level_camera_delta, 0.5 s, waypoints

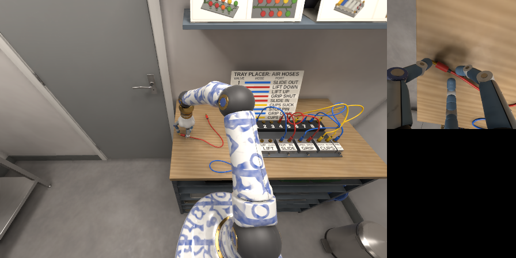R -41 707 561, -3 100 1, 96 4 -29, 39, tips 0 -48 147, 15 9 147, -15 9 147. Base. Head 0 50. Camera 736, 0 77 64, 100 0 0

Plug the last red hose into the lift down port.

R502508499501501500499t500500500i500500500m500500500
